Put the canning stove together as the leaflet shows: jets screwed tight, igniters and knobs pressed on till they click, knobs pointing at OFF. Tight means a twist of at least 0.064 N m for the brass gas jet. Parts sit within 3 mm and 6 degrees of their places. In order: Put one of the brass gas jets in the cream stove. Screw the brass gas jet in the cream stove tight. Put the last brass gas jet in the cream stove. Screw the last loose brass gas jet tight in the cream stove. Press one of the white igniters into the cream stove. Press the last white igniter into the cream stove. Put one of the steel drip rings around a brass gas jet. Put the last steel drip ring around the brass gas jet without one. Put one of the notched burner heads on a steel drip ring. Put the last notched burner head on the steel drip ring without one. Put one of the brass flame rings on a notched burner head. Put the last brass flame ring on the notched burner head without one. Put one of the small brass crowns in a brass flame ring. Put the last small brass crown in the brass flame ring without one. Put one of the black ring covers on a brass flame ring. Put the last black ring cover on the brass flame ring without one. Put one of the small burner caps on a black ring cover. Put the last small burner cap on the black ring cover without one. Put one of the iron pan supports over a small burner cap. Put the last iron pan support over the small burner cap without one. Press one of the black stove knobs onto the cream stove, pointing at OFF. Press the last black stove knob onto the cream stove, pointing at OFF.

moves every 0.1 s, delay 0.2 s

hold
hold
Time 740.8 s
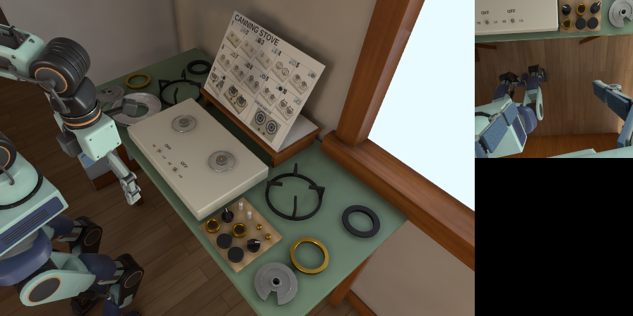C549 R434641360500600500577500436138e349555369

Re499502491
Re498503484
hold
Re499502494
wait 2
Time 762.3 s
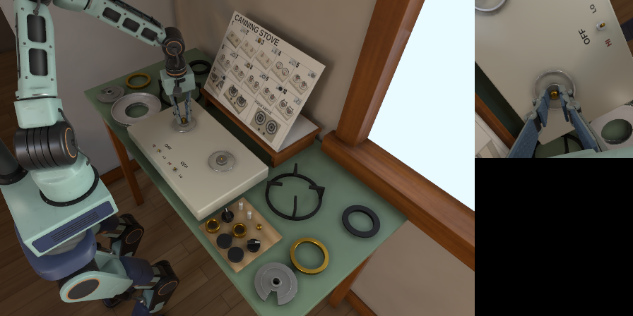C549 R455697474501600500417500444021e388576447

R500500500500443501500
R500500499500444500500e514491487
R500500500500443500500
R500500500500443500500
R501500500500443500500
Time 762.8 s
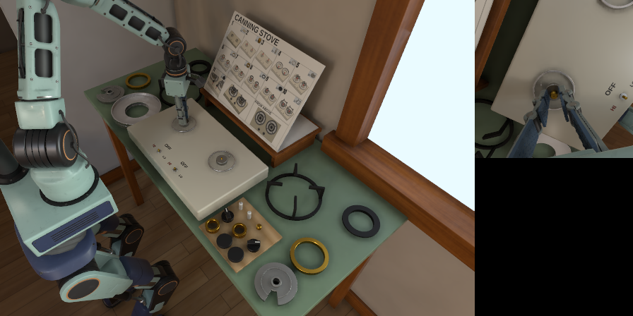C549 R454697474500600500508500400021e397570440

R500499500500444500500e513495490
R500499500500443501500
R500500500500444501500
R501501500500443500500
R500500501500444500500
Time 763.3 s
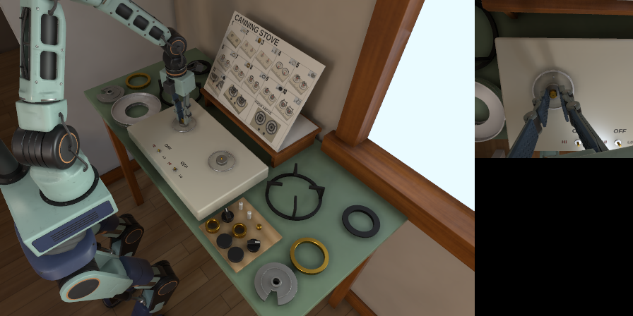C549 R454697474500600500587500450021e403568435

R499500500500443500500e509498492
R500500500500444500500
R500500500500444500500
R500500500500443500500
R500500500500444500500
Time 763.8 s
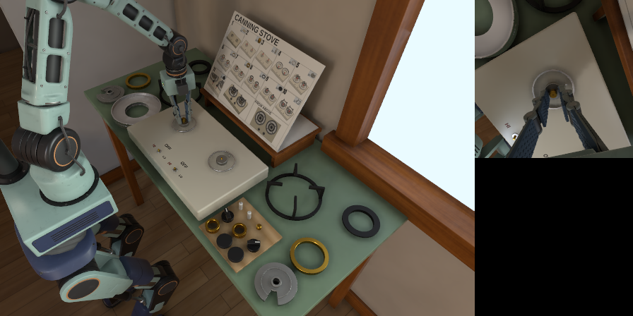C549 R455697474500600500579500561021e411566429

R500500500500444500500
R500500500500444500500e509500494
R500500499500443500500
R499500500500443500500
R500500500500445501500
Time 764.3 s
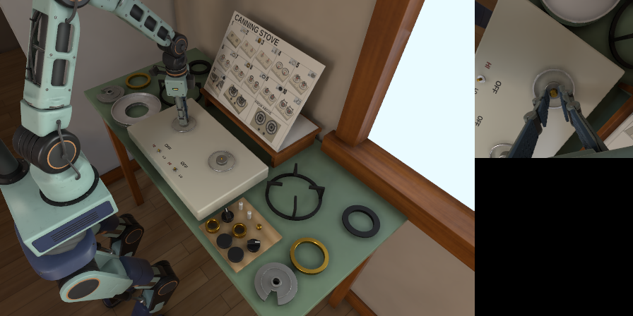C549 R455697474501600500495500600021e415566425

R500500500500457501500e515501490
R500501500500468500500e521502485
R499501499500473500500e531506478
R500500499500474500478e539510473
R501499500500482500500e530509479
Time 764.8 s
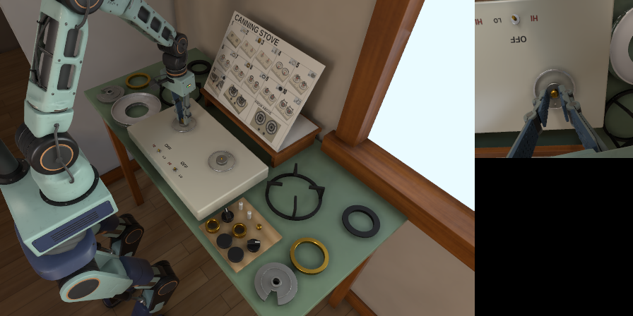C549 R454697474501600499417501555021e427567417

hold
hold
hold
R502499501501518500500e502500498
R502499501500542500500
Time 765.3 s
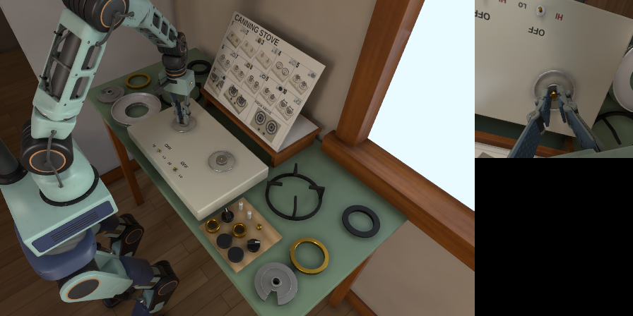C549 R454697474501600499407501536014e435569411

R502499501500555500500
R502499500500560499500
R502499500500560499500
R502499500500560499500
R503499500500559499500
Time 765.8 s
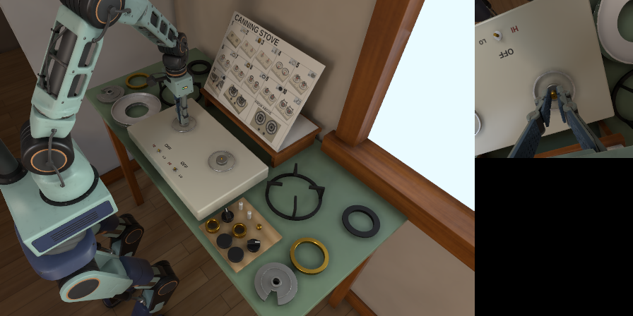C549 R454697474499600499464500593013e430568415

R503499500500560499500
R503499499499560499500
R503499499499560499500
R503499499499560499500
R502499498499560499500
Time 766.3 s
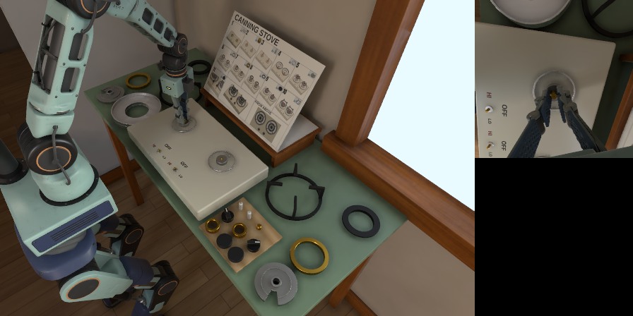C549 R454697474499600500566501575013e424566419

R502499498499560499500
R502499498499559499500
R502499498499560499500
R501498497500561499500
R501498498500560499500
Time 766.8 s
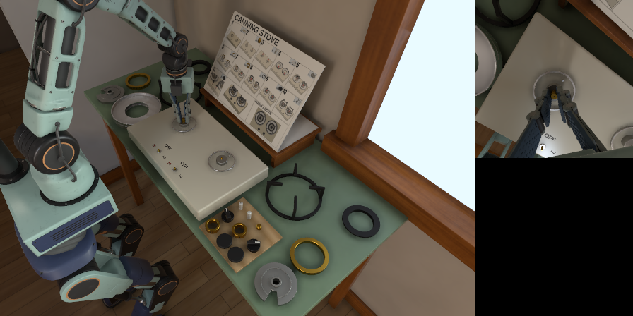C549 R454697474499600500597501476013e418566424

R501499498499560500500
R501499498499560500500
R500499498500560500500
R500499499500560499500
R500499499499559500500
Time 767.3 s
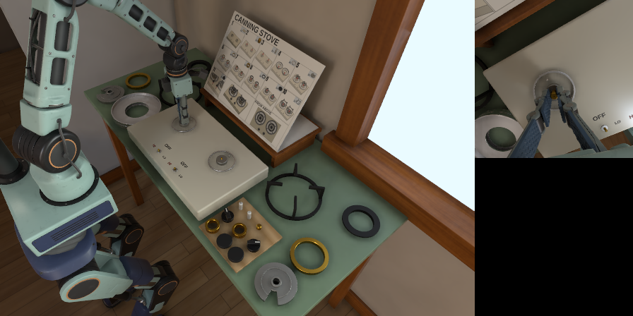C549 R455697474500600500533500406013e413566427

R500499499500559500500
R500499499500560500500
R500499500499559499500
R500499500499559499500
R500498501500550500500
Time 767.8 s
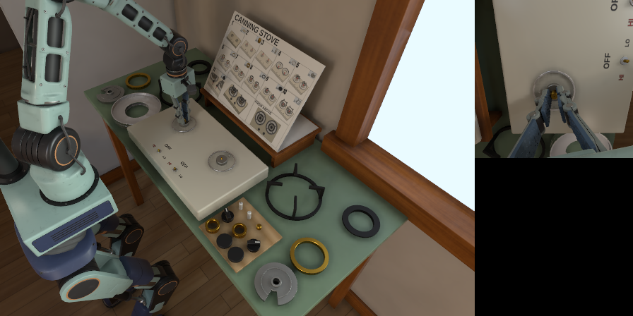C549 R455697474500600500431500427013e407567432

R501498501500536500500
R501498501500527499500
R501498501500526499500
R501498501501526499500e490503507
R501499501501525499500
